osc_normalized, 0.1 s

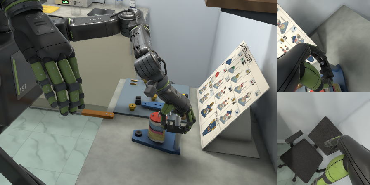R 357 -310 379, 0 0 -100, 86 -51 0, 96, tips 15 -12 123, 21 106 124, 4 106 125, -13 107 122, -28 104 102. L 564 40 98, 0 2 -100, -100 -10 0, 46, tips 15 -17 124, 23 -79 125, 6 -79 125, -11 -43 56, -22 -42 51. Base. Camera 583 -726 645, -16 85 -49, 97 22 7

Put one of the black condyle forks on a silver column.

[0.000, 0.000, 0.000, 0.000, 0.000, 0.000, -1.00, 0.000, 0.000, 0.000, 0.000, 0.000, 0.000, 0.000, 0.000, 0.000, 0.000, 0.000, 0.000, 0.000, 0.000, 0.000, 0.000, 0.000, 0.000, 0.000, 0.000, 0.000, -0.06, -0.001, 0.013, -0.001, 0.001, -0.016, 0.001, -0.001, -0.017, 0.000, 0.000, 0.000, 0.000, 0.000, 0.000, 0.000, 0.000, 0.000, 0.000]
